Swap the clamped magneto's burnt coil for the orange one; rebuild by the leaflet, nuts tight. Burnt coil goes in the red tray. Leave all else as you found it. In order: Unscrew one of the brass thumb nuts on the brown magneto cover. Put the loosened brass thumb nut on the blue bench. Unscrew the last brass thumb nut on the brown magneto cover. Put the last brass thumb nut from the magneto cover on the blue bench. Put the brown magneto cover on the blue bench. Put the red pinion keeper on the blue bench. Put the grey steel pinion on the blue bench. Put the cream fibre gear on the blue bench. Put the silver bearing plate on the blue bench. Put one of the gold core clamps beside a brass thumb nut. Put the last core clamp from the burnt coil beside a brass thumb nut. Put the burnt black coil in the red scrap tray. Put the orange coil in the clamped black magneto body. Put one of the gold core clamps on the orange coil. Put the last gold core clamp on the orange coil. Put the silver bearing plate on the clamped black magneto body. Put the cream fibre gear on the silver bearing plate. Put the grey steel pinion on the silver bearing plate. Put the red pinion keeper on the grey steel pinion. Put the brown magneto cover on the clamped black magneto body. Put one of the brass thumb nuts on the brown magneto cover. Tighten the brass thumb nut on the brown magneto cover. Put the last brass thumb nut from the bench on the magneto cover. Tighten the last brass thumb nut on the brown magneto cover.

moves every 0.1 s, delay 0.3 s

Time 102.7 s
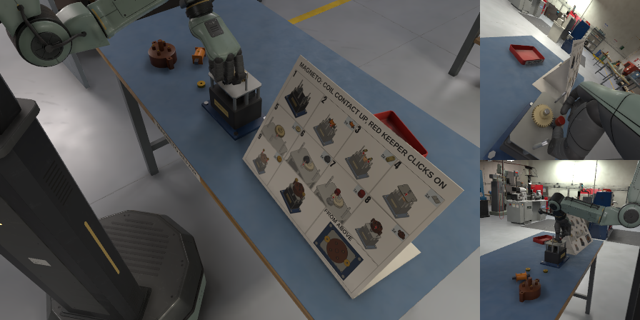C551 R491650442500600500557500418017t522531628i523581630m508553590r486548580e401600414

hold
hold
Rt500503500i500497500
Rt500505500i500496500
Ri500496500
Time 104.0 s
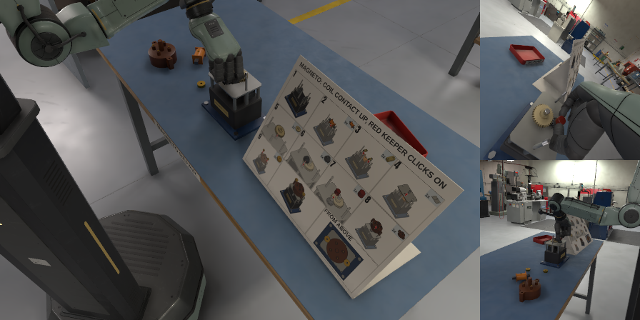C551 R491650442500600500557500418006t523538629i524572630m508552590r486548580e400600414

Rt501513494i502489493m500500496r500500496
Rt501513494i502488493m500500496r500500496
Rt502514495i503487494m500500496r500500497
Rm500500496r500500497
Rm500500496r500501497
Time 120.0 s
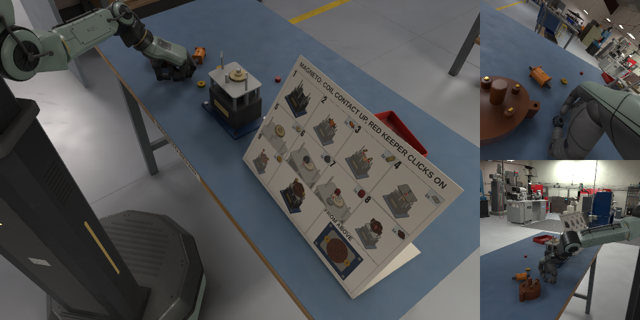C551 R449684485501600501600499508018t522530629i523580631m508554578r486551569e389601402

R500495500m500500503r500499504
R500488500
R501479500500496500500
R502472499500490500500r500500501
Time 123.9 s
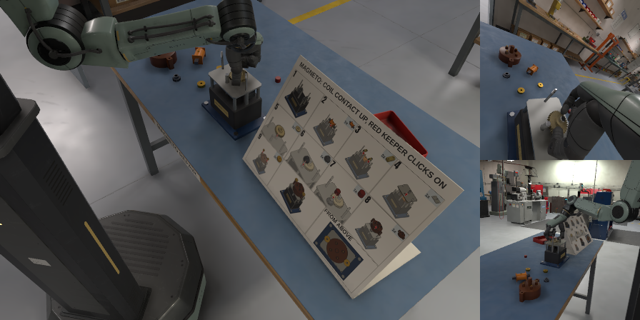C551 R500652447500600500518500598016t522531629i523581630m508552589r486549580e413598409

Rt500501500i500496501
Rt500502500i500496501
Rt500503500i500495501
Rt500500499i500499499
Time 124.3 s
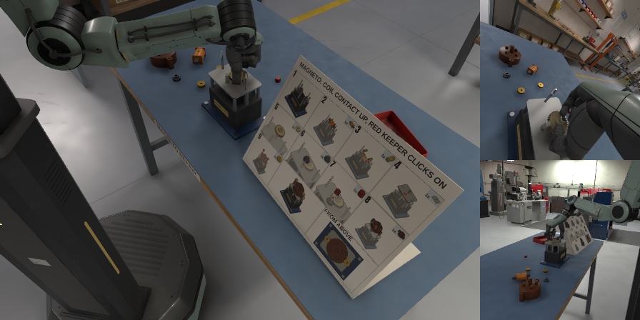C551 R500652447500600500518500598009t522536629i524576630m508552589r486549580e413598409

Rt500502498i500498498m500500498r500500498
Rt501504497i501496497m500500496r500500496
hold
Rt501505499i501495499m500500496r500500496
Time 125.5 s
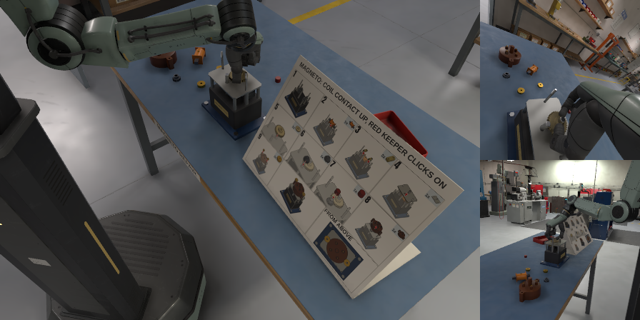C551 R500652447500600500518500598006t522537628i524572631m508553579r486550571e413598409

R500497500m500501499r500501498
R500493500
R500490500
R500489500t501507498i501493497
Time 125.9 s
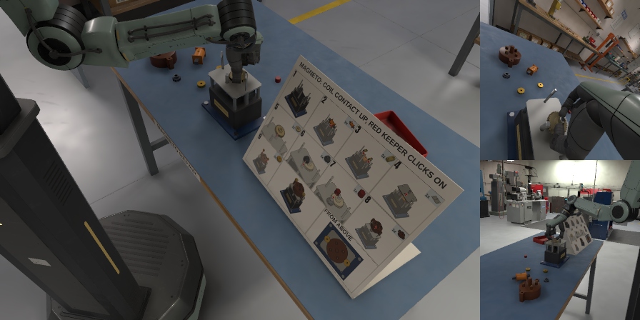C551 R500651447500600500518500598006t522537628i524572631m508554577r486551568e413598409

R500489499
R500489500
R500489500
R500490500
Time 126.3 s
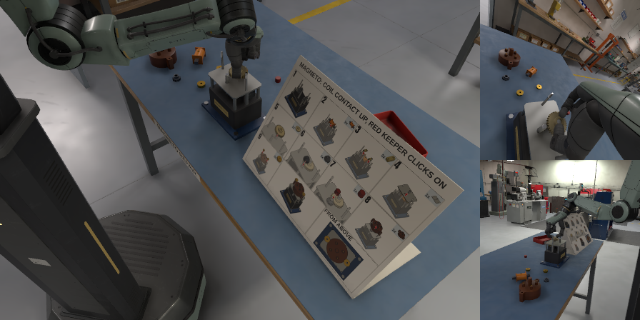C551 R499647448500600500518500598007t522537629i524572631m508554576r486552567e414598409

R500494500
hold
hold
R504495512500502501500
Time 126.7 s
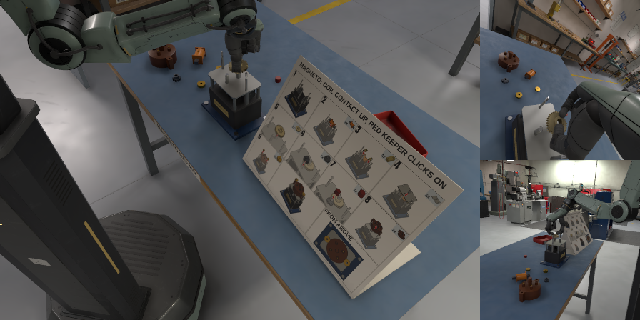C551 R499643447500600500518500598007t522537629i524572631m508554576r486552567e414598409

R508491526499504501500
R511495539499506501500
R513501548499507501500
R515506551499507500500
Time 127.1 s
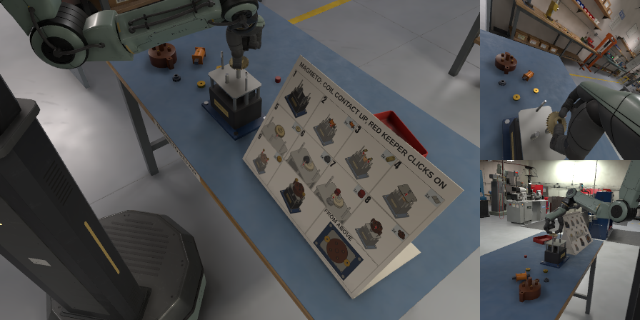C551 R500642449500600500520500598007t522537629i524572631m508554576r486552567e415598409

R514511551499508500500
R513517548499509501500
R513523545500509501500
R512531541500510500500
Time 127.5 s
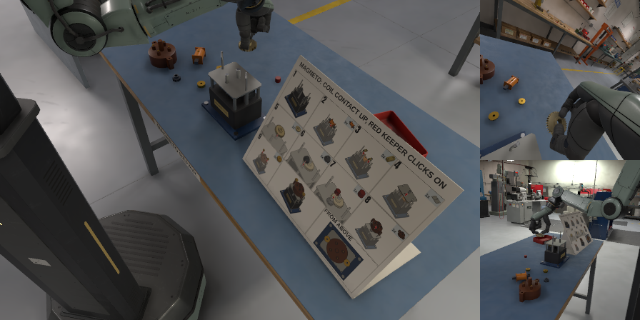C551 R507643472497600498531503595007t522537629i524572631m508554576r486552567e422595416

R510538535499510500500
R507542525499509500500
R505543517500509499500
R502542510500508499500
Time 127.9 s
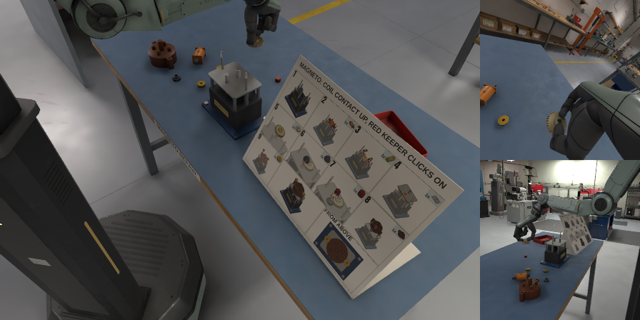C551 R512654491494600496544507590007t522537629i524572631m508554576r486552567e429591425

R501540505500506500500
R501535502500505500500
R501525500500503499500
R500515499
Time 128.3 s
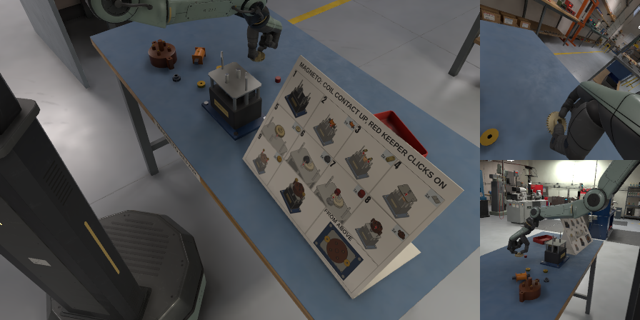C551 R514673498492600495554509583007t522537629i524572631m508554576r486552567e435587432

hold
R499501499
hold
hold
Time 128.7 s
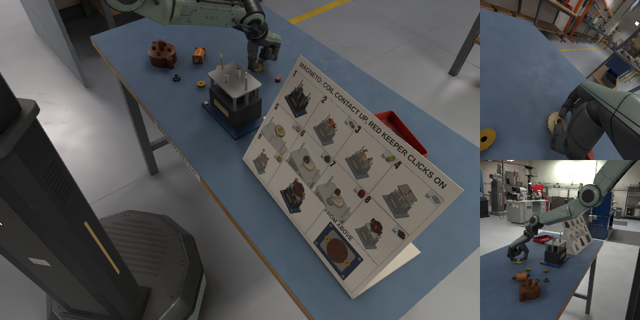C551 R515682499492600495557509582007t522537629i524572631m508554576r486552567e440583435

hold
Rt501506497i501495498
Rt500503499i500498499
Rt500499500i500501500
hold
Rt500498500i500501500
Ri500501500
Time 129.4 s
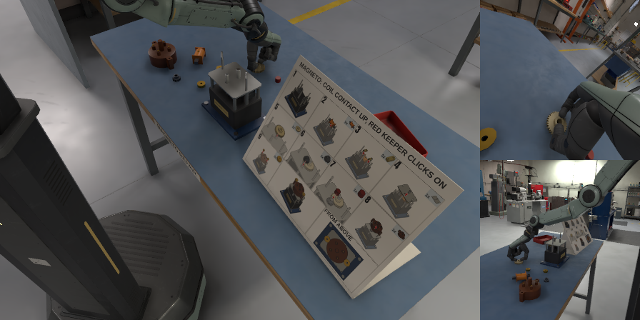C551 R514682499492600495557508582007t522537629i524572631m508554576r486552567e440583435

Rt500497500i500503500
Rt500493502i499508500m500499503r500499502
Rt500493501i498509500m500498508r500499506
Rt500497500m500498509r500499507
Rt500500499i499504500m500499508r500499507
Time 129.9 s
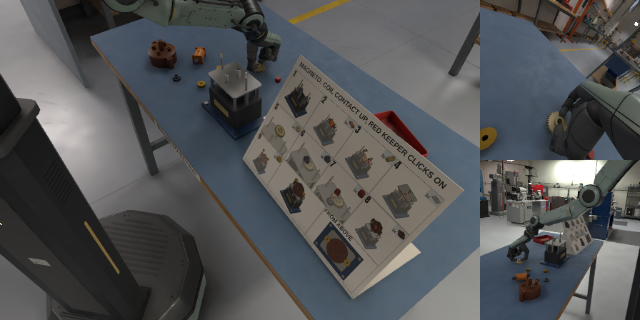C551 R514683498492600495557509582010t522535629i524574631m508554576r486552567e440583435

Rt500501499m500500505r500499506
Rm500501504r500498505
Ri500500499r500499503
R500499500
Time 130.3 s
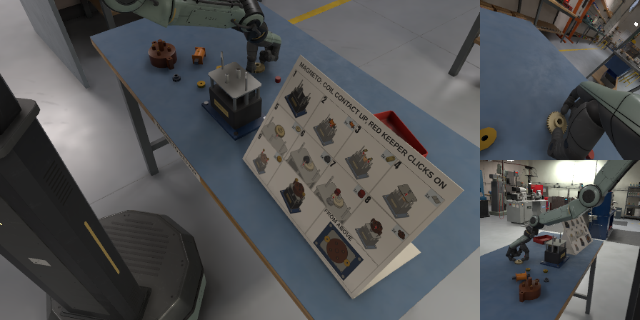C551 R514683499492600495557508582019t522529630i523583631m508552586r486550574e440583435

R500493500i500499500
R500486500
R500482500
R499483500
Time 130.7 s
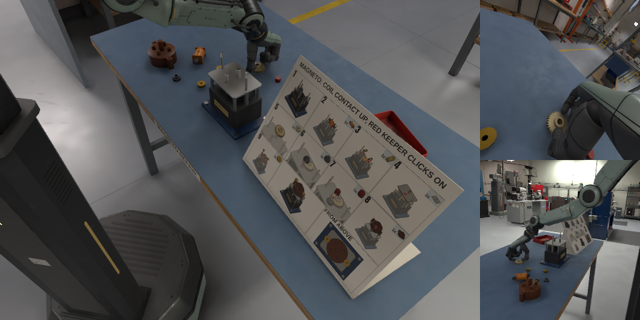C551 R514683499492600495557508582019t522530629i523583630m508553589r486548579e440584435

R500489500
R500496500
hold
hold
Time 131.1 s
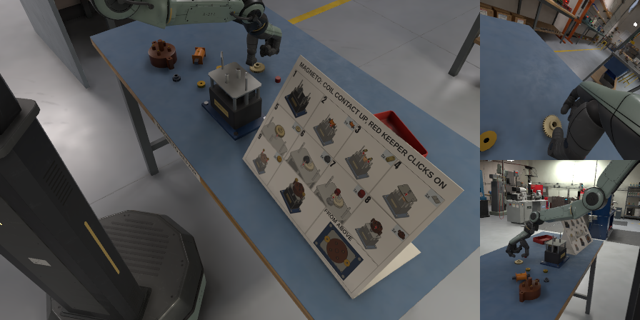C551 R514676499493600495557508581019t522530629i523583630m508553589r486548579e436586433

Ri500500501
Rt501496508i498507510
Rt501482517i497522518
Rt499467518i498535515
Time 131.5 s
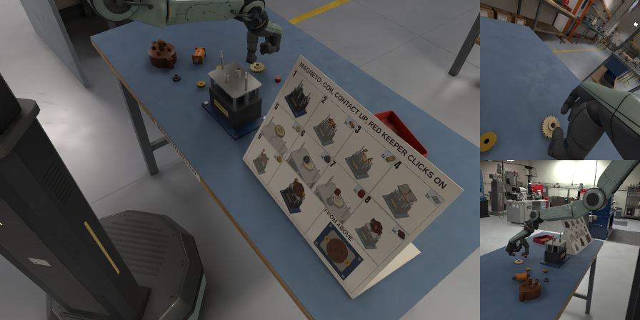C551 R514675499492600495557508581019t522530629i523583630m508553589r486548579e436587433

Rt498465509i500531506
Rt498476502i501515501
Rt498490499i500506499
Rt499497499
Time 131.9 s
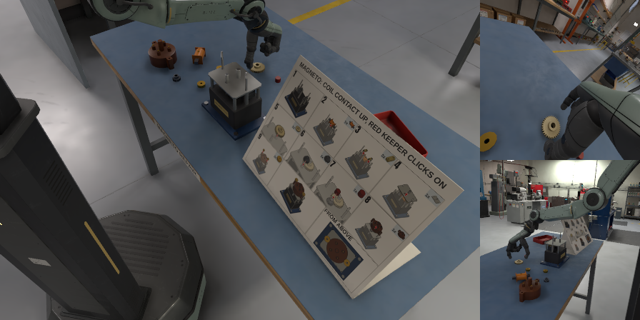C551 R514675499492600495557508581061t522504648i519614649m508553589r486548579e436586433

hold
R500496500t500503501i500497501
R500486499t500507501i500493501
R499476498500499499500t500510501i500491501
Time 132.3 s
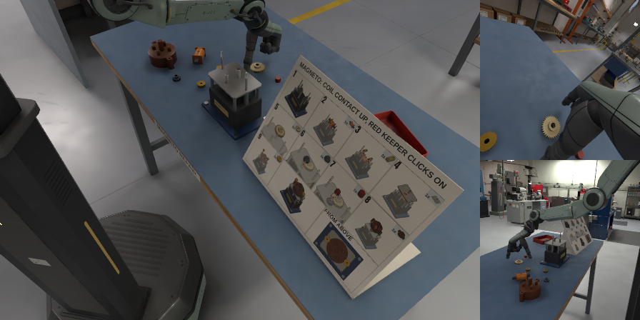C551 R514675499492600495557508581081t520488648i520623649m508553589r486548579e436586433

R498471496501499499500t500511500i500490500
R498470494501499499500t500510500i500491500
R498471492t500510500i500490500
R497472489500499500500t500511500i500490500
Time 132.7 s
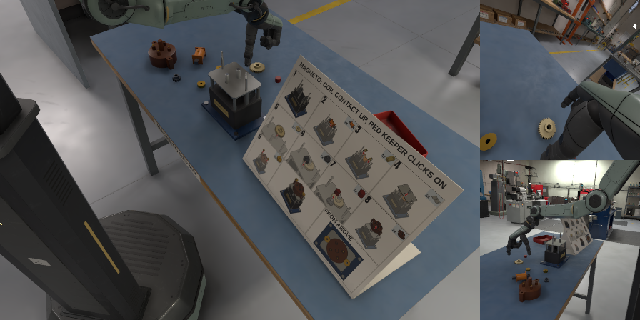C551 R514669498493600495557508582070t520495649i520615650m508553589r486548579e433588431

R496473487500498500500t500511500i500490500
R494475484501498500500t500511500i500490500
R494477480t500510500i500490500
R493480478500499500500t500509500i500490500
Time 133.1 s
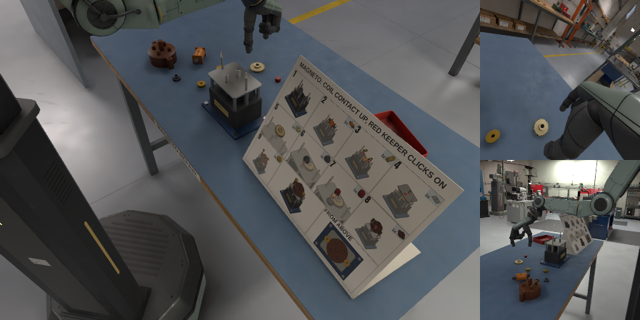C551 R513654494495600497556506583048t520510649i520601650m508553589r486548579e428591427

R493482476500499499500t500509500i500490500
R492485474500498499500t500510500i500489500
R492488473t500510500i500493500
R492490473501499500500t500500499i500497499
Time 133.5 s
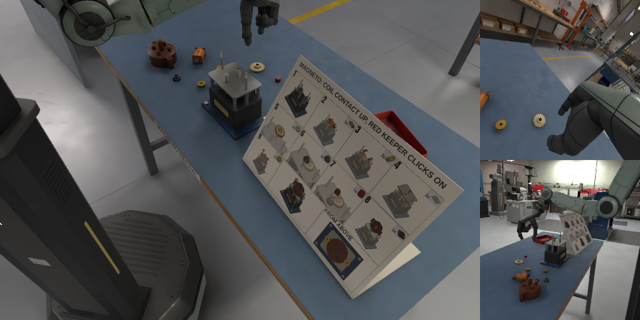C551 R510644485497600498554504584029t520522649i520588650m508553589r486548579e423594422

R491492471501499500500t500503499i501493498m500500499r500500499
R491494470500499500500t500501500i500498500m500499500r500500501
R492496471500499500500t500503501r500500501
R491497471500499500500t500503501
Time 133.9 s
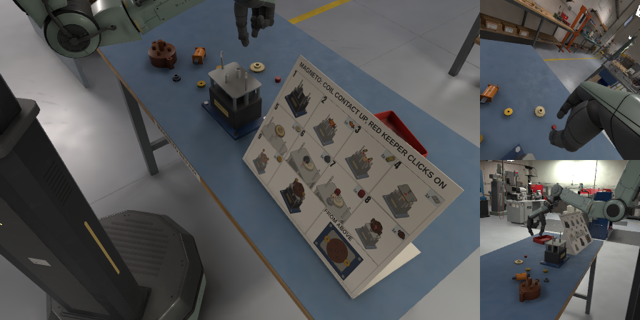C551 R507639473498600499553501585017t520530648i520579650m508553589r486548579e417597417

R491498470t500503499i500497499r500500499
R491500470500499500500t500502500i500500499r500500499
R491502471i500501500
R492507476500499500500r500500501
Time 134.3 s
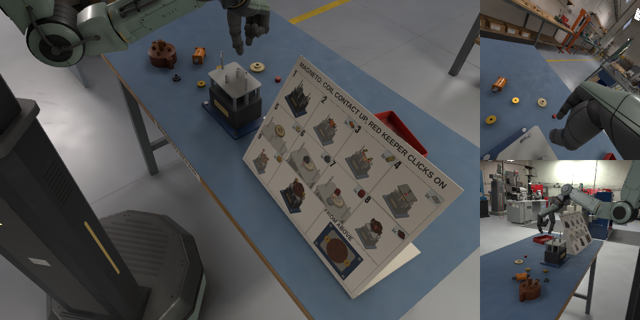C551 R502637459499600500552501586012t520533649i520578650m508552589r486548580e411599412

R496518486
R499524495
R500519499
R500511500
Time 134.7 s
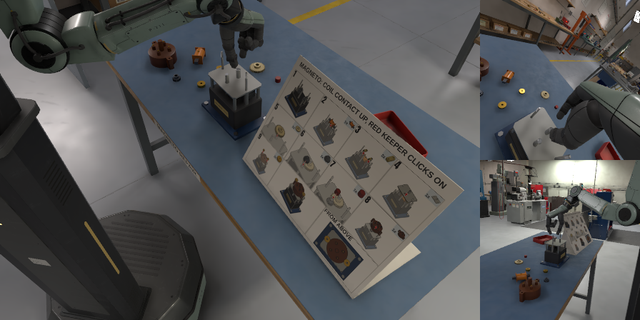C551 R499639448500600501551499586011t520535649i521578650m508552589r486548580e405600408

R500505500
hold
hold
hold
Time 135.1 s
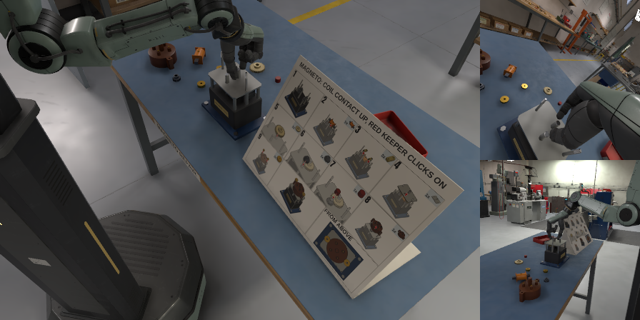C551 R499646447499600500551500586011t520535649i521578650m508552589r486548580e403600408

R500501500
hold
hold
hold
Rt500504500i500498500
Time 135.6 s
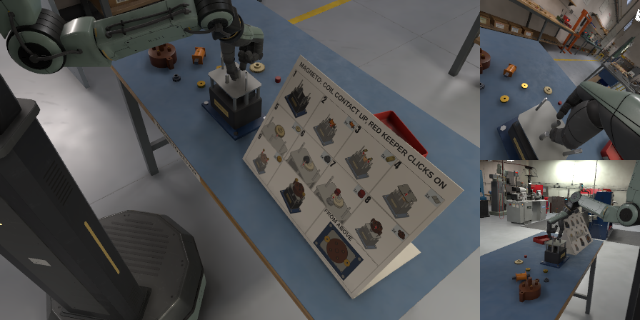C551 R499647447500600500551500586011t520535649i521578650m508552589r486548580e403600408

Rt500506499i501496500
Rt499506499i500495500
Rt499505500i500495500
Rt500503500i500495500
Rt500503500i500495500
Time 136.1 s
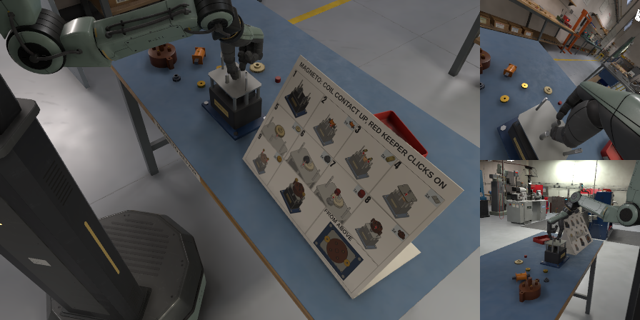C551 R499647447500600500551500586005t520539649i521575650m508552589r486548580e403600408

Rt500498500i500495500
Rt501503499i501497499r500500499
Rt501508497i501494497m500500497r500500497
Rt502513496i502490496m500499496r500500496
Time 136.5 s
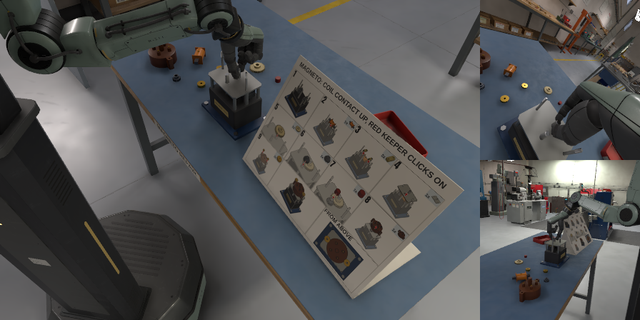C551 R499647447500600500551500586000t519542649i521570651m508552589r486548580e403600408

Rt501511497m500500496r500500496
Rm500500496r500500497
Rm500500496r500500497
Rm500500496r500500497
